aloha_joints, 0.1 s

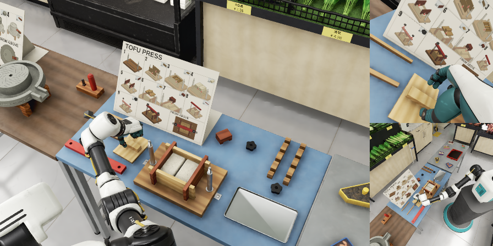R joints 46 -8 49 -38 -75 63, 648 -238 60, 0 0 -100, 58 -82 0, 51, tips 15 14 125, 23 80 125, 6 80 125, -10 40 66, -21 39 60. Torso joints 357. Base. Camera -306 -168 1228, 62 -19 -76, -34 -94 -4
[0.802, -0.131, 0.854, -0.662, -1.309, 1.101, 0.53, 0.015, 0.014, 0.125, 0.023, 0.080, 0.125, 0.006, 0.080, 0.125, -0.010, 0.040, 0.066, -0.021, 0.039, 0.060, 0.357, 0.000, 0.000, 0.000]

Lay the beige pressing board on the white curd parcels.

[0.801, -0.130, 0.828, -0.666, -1.287, 1.117, 0.53, 0.015, 0.014, 0.125, 0.023, 0.080, 0.125, 0.006, 0.080, 0.125, -0.010, 0.040, 0.066, -0.021, 0.039, 0.059, 0.357, 0.000, 0.000, 0.000]
